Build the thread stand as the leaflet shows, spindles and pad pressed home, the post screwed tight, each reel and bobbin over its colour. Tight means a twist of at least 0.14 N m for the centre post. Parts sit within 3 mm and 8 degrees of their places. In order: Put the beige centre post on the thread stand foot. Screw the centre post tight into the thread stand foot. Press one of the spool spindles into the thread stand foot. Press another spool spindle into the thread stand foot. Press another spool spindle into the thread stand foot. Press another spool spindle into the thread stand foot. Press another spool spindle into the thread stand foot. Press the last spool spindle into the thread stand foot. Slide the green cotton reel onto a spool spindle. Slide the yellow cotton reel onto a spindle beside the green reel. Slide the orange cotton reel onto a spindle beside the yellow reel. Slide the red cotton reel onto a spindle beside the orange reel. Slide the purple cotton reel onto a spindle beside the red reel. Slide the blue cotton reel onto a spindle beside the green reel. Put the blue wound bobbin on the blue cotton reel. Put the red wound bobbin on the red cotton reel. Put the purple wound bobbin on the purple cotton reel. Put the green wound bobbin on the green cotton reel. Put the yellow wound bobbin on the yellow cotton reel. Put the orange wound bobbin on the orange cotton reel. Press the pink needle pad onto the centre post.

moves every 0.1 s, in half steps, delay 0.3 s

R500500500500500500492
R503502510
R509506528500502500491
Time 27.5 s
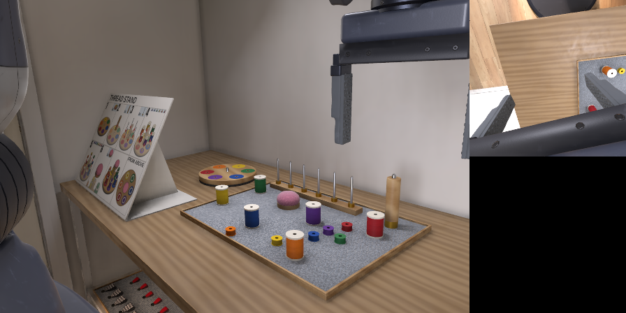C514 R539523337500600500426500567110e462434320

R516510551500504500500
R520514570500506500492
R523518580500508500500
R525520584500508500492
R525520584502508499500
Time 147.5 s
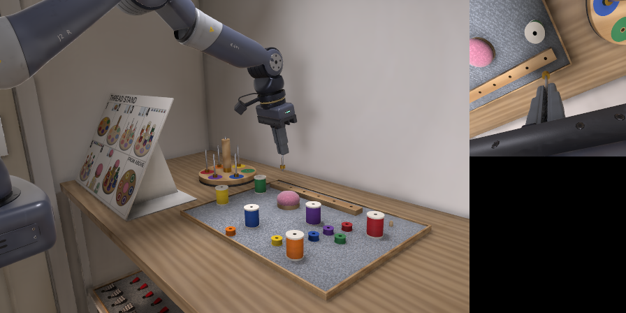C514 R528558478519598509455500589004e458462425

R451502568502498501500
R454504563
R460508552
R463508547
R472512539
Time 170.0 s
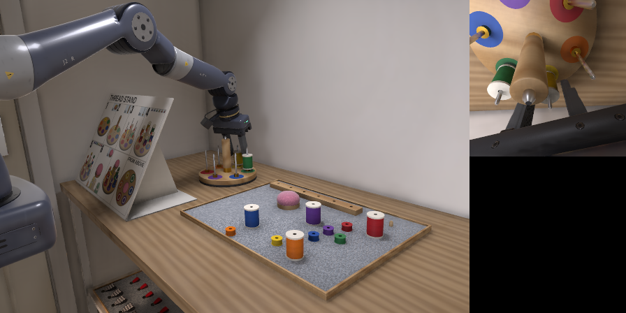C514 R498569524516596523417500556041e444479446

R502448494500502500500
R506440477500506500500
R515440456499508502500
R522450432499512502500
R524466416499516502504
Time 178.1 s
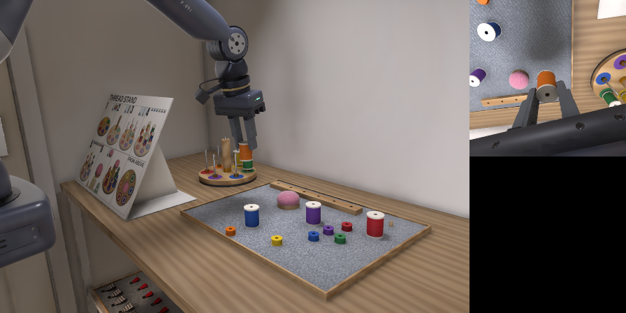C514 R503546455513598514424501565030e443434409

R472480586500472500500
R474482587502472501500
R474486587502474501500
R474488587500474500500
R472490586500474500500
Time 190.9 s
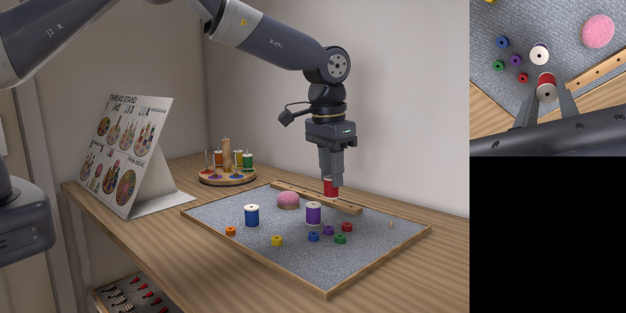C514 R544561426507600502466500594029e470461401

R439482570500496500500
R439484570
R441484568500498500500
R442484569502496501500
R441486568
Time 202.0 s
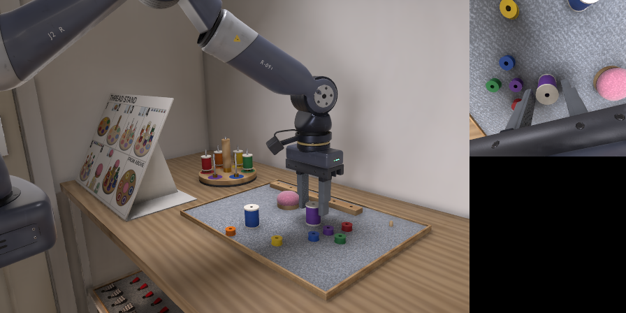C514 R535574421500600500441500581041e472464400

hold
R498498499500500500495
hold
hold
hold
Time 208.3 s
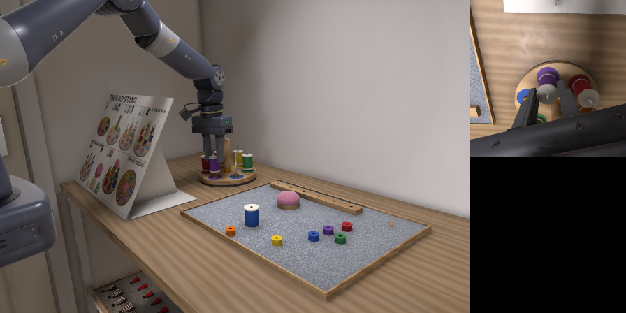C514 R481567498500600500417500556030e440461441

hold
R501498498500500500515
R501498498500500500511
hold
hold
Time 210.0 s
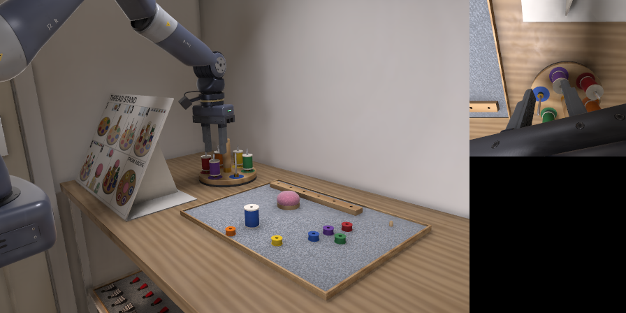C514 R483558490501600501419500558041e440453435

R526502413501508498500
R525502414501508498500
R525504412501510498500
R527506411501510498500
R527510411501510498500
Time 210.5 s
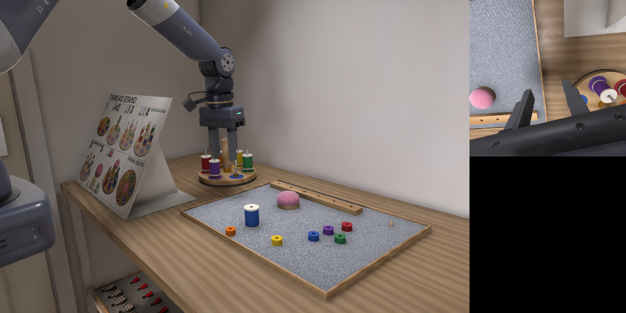C514 R490557466502600502424500565045e443443423

R526510413501508498500
R526512413501508498500
R525514414501508498500
R524518419501508498500
R522520425501508498500
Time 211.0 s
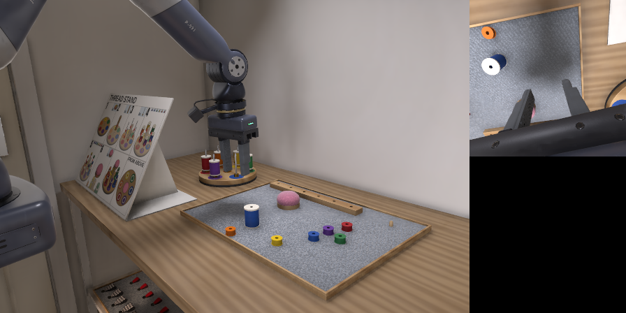C514 R498560443504600504430500571045e447439411

R520524435501508498500
R515528449500506497500
R506534468
R501536486
R501532496
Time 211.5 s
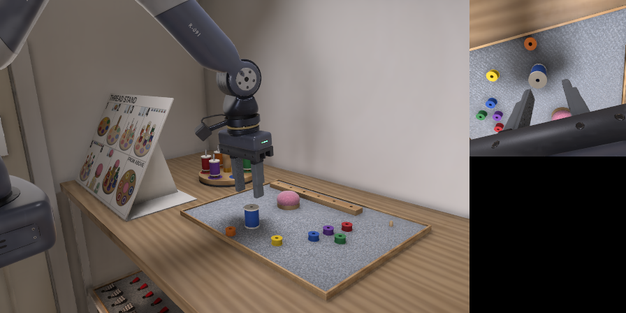C514 R504566423505600505435500576045e453439401

R501522498
R500510500
hold
hold
hold
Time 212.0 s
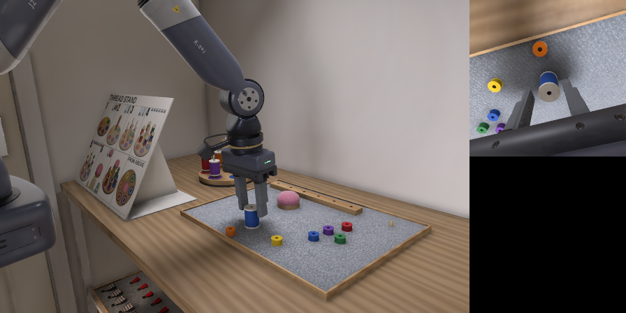C514 R505574420506600504436501576045e458444401

R498500499
hold
hold
R497500500
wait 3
R498498499500500500495
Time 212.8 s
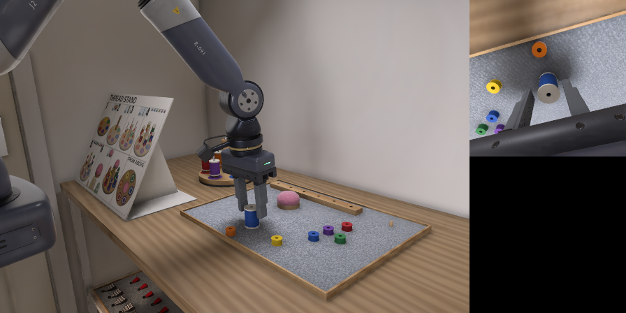C514 R504574421506600504436501576045e459444401

hold
R498498499500500500495
R500500497502500501495
R500500497502500501495
R498498499500500500495
R498498499498500499495
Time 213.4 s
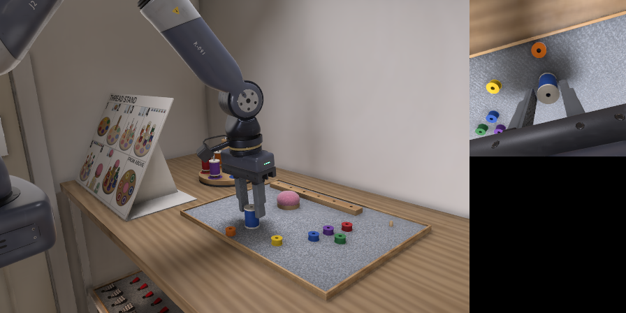C514 R504574421506600504436500576035e459444401

hold
R500500500500500500495
hold
hold
R498498499
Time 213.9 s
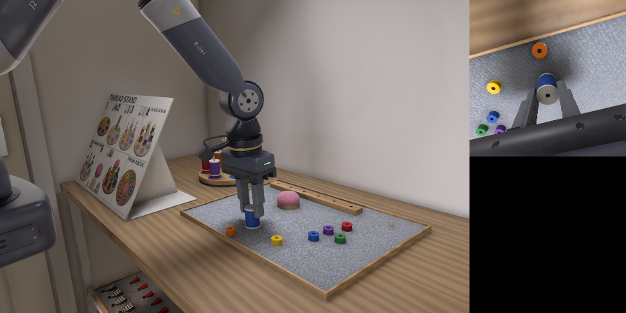C514 R504574420506600504436501576030e459444401

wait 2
R498492499
R497484500
R496474509
R496470519500496500500
R495468538500492500500
R492470556500490500500
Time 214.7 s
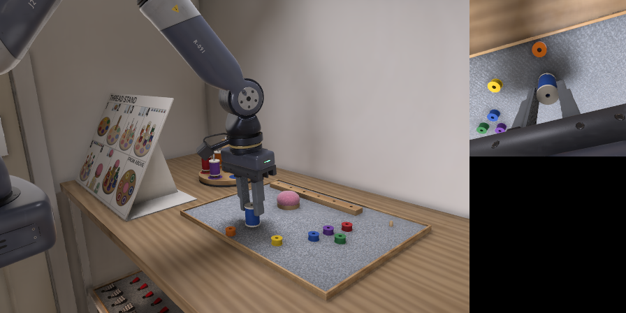C514 R504573421505600504436500577030e458443401

R490470572500488500500
R490468582503484500500
R490468585503484500500
R489470586500484500500
R488472588500484500500
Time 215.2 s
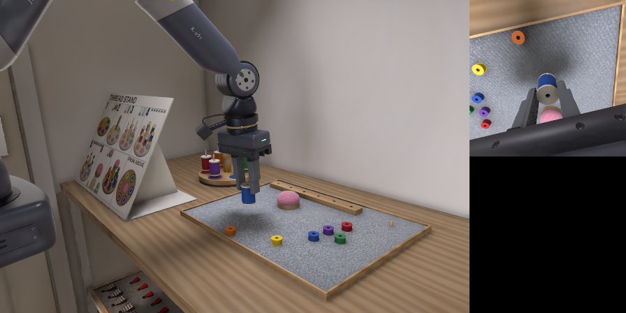C514 R503565433505600504430501572030e453440406

R489474586500484500500
R489476586502484501500
R489478586502484501500
R489478586500484500500
R490478585500484500500
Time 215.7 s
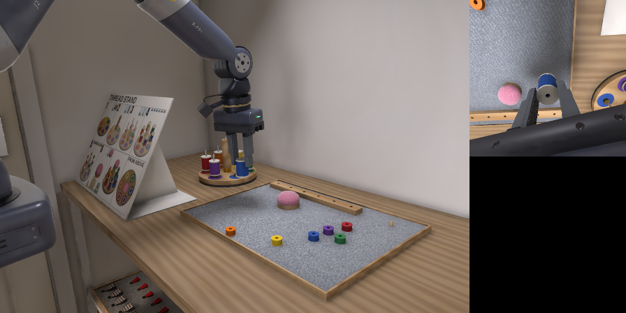C514 R500558454505600505421501561030e448442416

R490480585501484498500
R491484577503486500500
R489486569502486501500
R492490559500488500500
R494498550500490500500
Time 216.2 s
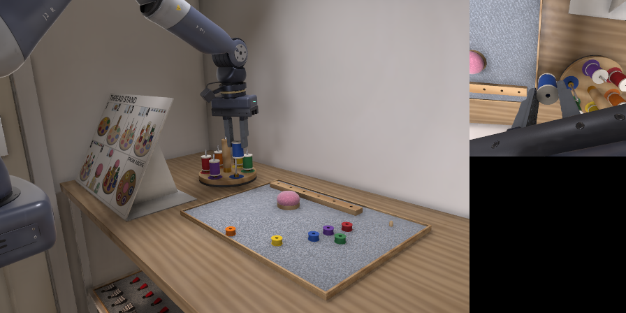C514 R498552480504600506412501547030e445448426

R495504538500492500500
R496512522
R498516506
R501510498503500500500
hold
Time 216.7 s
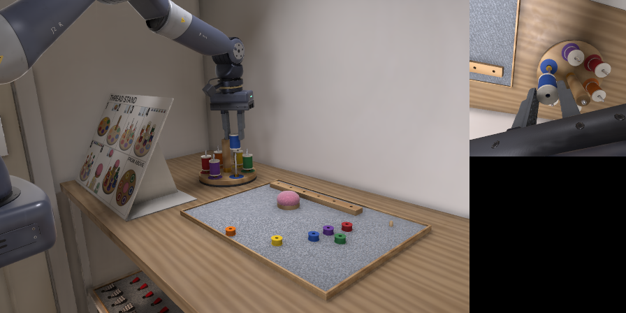C514 R496550495503600506408500538030e445456434

hold
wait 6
R501500496
R499502494
R499504494
R500506497
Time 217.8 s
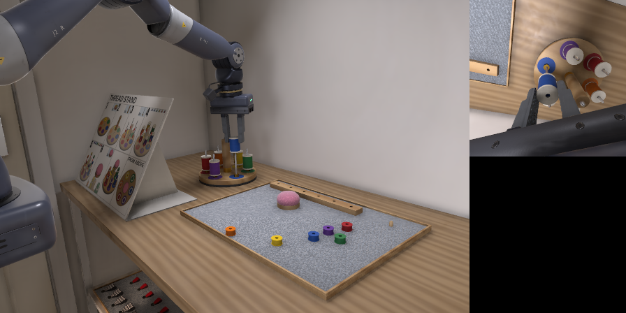C514 R496553497503600507407500537030e445458435

R500508497
R498510499
R500518497
R500522497
R500526497
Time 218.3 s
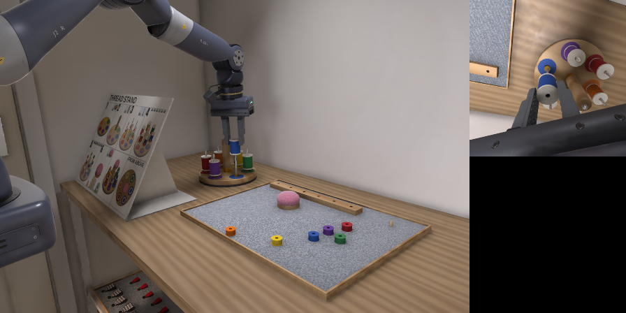C514 R496554497503600507407500537030e445458435

R498530499
R498532499
R498530499
R500526497
R500522497
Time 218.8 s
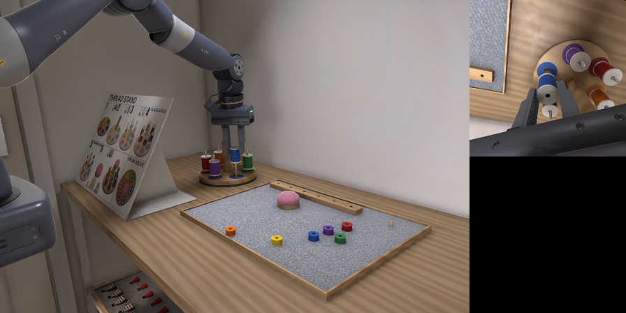C514 R496561497503600507407500537030e446462436

R501516498
R501514498
hold
hold
hold
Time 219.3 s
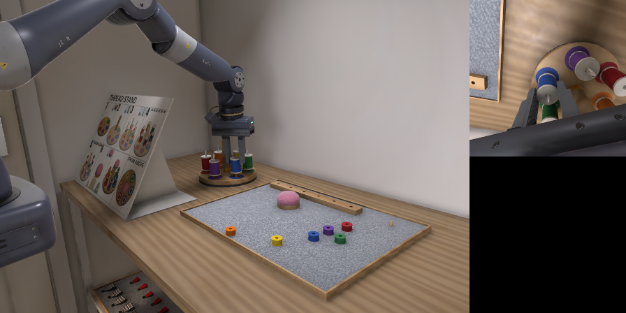C514 R496568497503600507407500537030e448466438

R500498497500500500515
R500498497500500500510
hold
hold
hold
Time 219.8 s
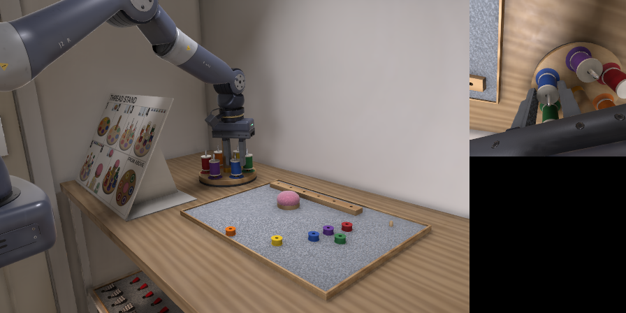C514 R496569497503600507407500537036e448466438

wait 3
R498488499
R500476497
R500460497
R501454491500502500500
R507458466500508500500
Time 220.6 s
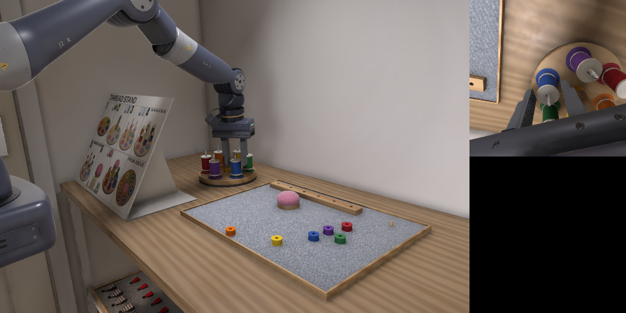C514 R496569497503600507407500537040e448466438

R513472438500512500500
R517484419500516500500
R519492412499520502503
R523496410499520502500
R526498410497520500495
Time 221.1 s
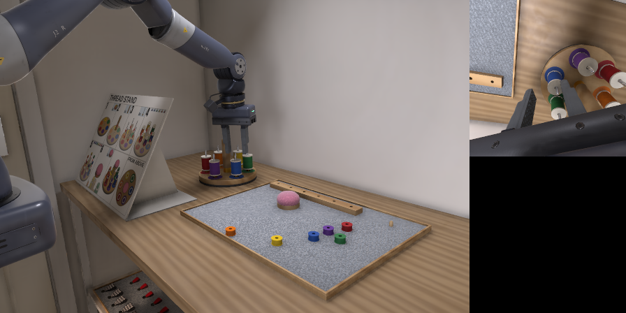C514 R498559490503600507409500542040e447457433

R527502411498520499500
R527506411500520500495
R527508411499520502500
R529510412499520502500
R531510414499520502500
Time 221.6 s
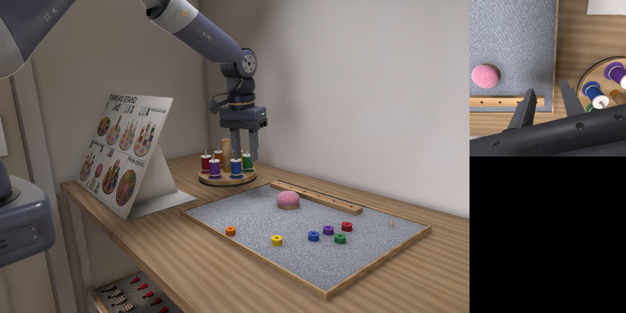C514 R504558467504600505418500558038e450448421

R530510415498522499500
R532510415498522499500
R534512416499520502503
R536514417499520502500
R536518417498522499497
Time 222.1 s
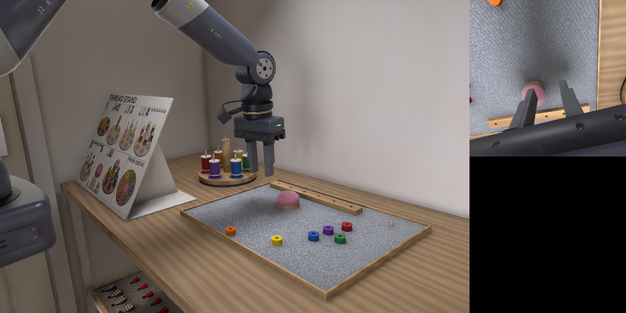C514 R511561446503600504430499571036e455446410

R536518420498522499500
R539520419499522502500
R539522427499520502500
R537524433500518500500
R531528444498516499500
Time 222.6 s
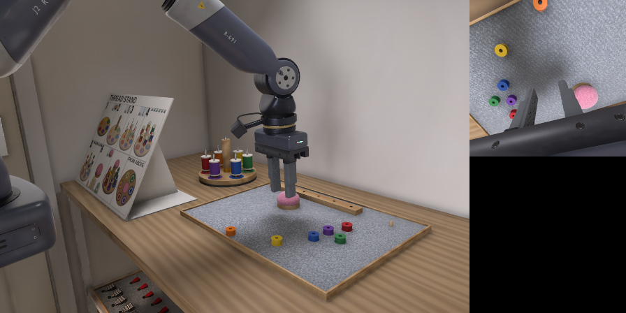C514 R522566421504600503447500585034e462448399

R527532456498512499500
R516536475500508500500
R505536489
R500530497
R498522499
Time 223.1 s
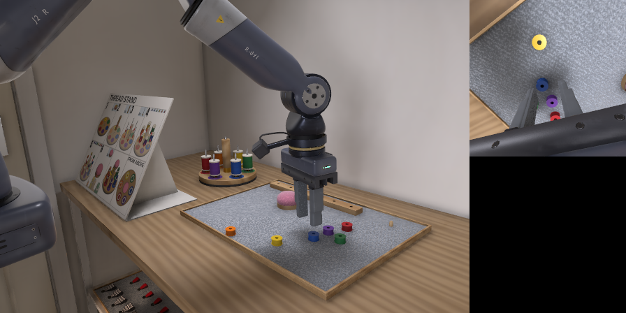C514 R531573405503600501461500592034e470456391

R500510500
hold
hold
hold
hold
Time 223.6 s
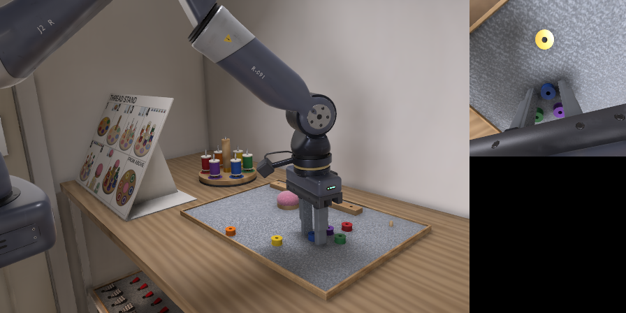C514 R532581403503600502463500593034e473461390

hold
R497498500
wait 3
R498498499500500500497
R498498499500500500497
R498498499500500500497
hold
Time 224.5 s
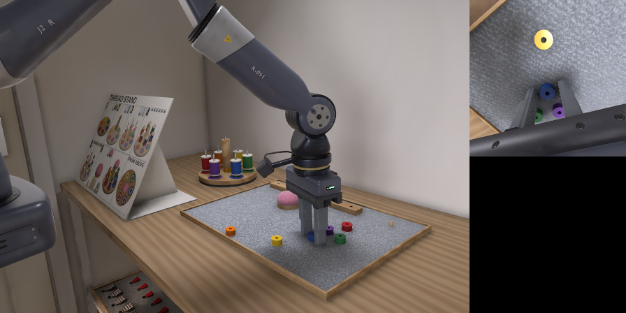C514 R532581403503600502463500593034e473461391

R498500499500500500497
hold
R497498500500500500497
hold
R498498499500500500497
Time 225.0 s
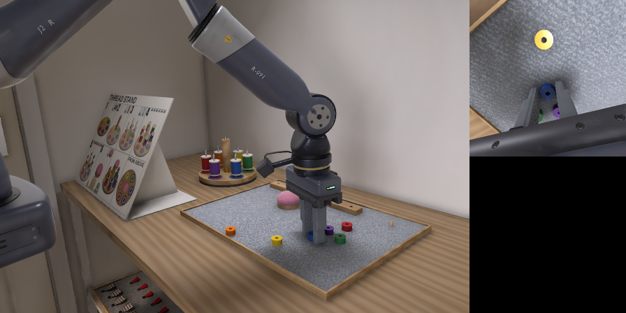C514 R532581403503600501463500593026e473461391

hold
R498500499500500500497
hold
R498500499501500498497
R498500499501500498497
R498500499500500500497
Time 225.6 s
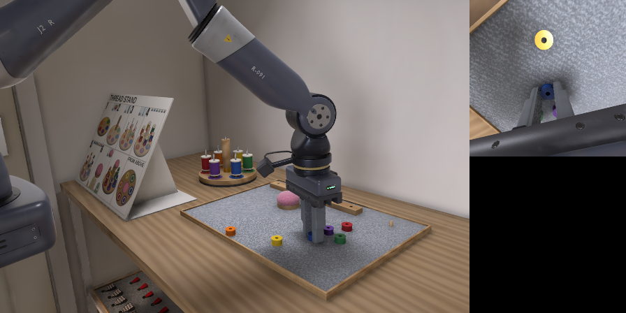C514 R532581403503600501463500593020e473461391

R498500499500500500497
R500500500500500500497
R500496500500500500497
R497488500498500499497
R495478506498498499497
R493470517500498500497
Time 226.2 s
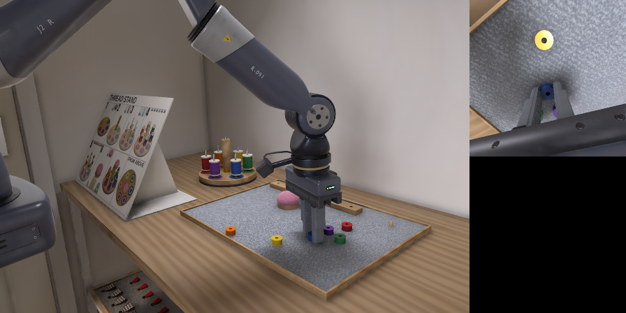C514 R532580403503600502463500593020e473460390

R488468531500496500497
R480472548500492500497
R473474564500488500497
R468472575500486500497
R466472581502484501497
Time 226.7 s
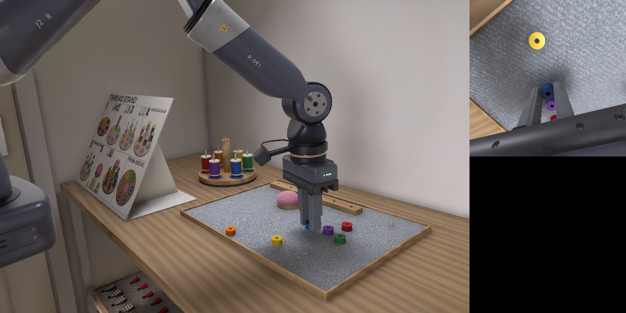C514 R531575407504600501461500592020e470457392

R464472583502484501497
R466474584500484500500
R465476586500484500500
R465478586500484500500
R467478583500486500497
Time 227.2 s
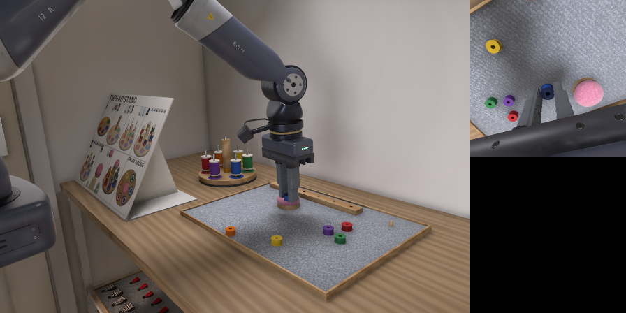C514 R523568427503600502449500586020e464452403

R467478583502484501497
R464480583502484501497
R464482583500484500500
R463482585501484498500
R465482586503484500500
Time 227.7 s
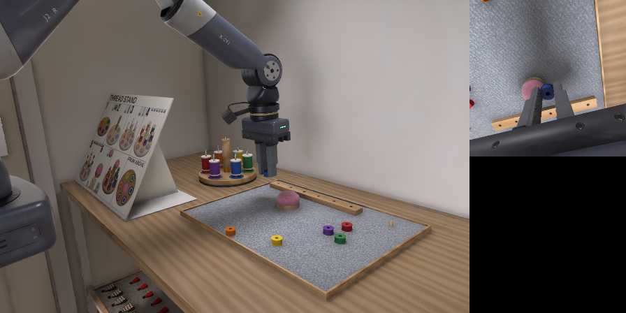C514 R514562451503600502437500578020e457450414

R465482586502484501500
R467486583500486500500
R467490580500486500500
R471492570500486500497
R474494563502488501497
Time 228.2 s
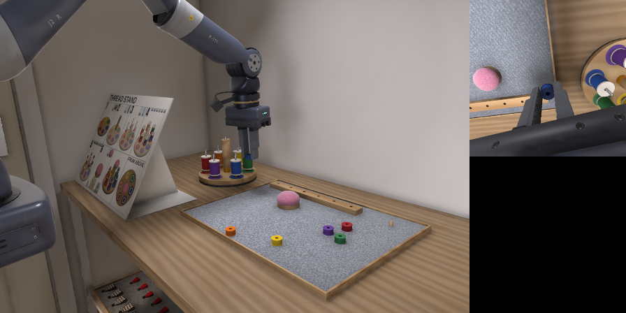C514 R505558474502600503426500567020e450453425

R477496552502490501500
R479502542501492498497
R487508528501494498497
R492516514500498500497
R499514502500500500497
